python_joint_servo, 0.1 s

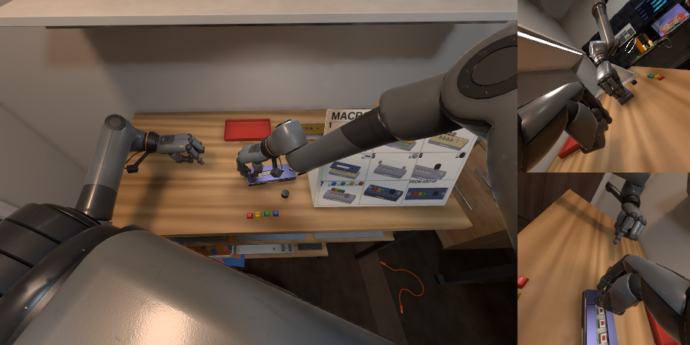R joints 111 10 -132 92 55 11 54, 449 190 41, 0 0 -100, -4 100 0, 7, tips 17 35 123, 25 60 124, 6 57 124, -14 43 56. L joints -13 31 29 107 102 -87 -71, 420 359 66, 25 -47 -85, -40 75 -53, 0, tips 23 -44 81, 23 -47 124, 6 -44 75, -13 -41 67. Torso joints 632. Head 22 56. Camera 116 27 595, 52 21 -83, 37 -93 0
right.servo_j([1.942, 0.180, -2.297, 1.597, 0.954, 0.185, 0.947])
right.gripper.move(0.007)
right.move_thumb(0.017, 0.035, 0.123)
right.move_index(0.025, 0.060, 0.124)
right.move_middle(0.006, 0.057, 0.124)
right.move_ring(-0.014, 0.043, 0.056)
left.servo_j([-0.235, 0.539, 0.501, 1.860, 1.785, -1.525, -1.244])
left.gripper.move(0.000)
left.move_thumb(0.023, -0.044, 0.081)
left.move_index(0.023, -0.047, 0.124)
left.move_middle(0.006, -0.044, 0.075)
left.move_ring(-0.013, -0.041, 0.067)
torso.move(0.632)
head.move(0.382, 0.978)

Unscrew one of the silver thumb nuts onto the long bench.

right.servo_j([1.939, 0.180, -2.299, 1.596, 0.953, 0.185, 0.946])
right.gripper.move(0.013)
right.move_thumb(0.017, 0.032, 0.123)
right.move_index(0.025, 0.063, 0.124)
right.move_middle(0.006, 0.061, 0.124)
right.move_ring(-0.013, 0.043, 0.056)
left.move_index(0.024, -0.046, 0.123)
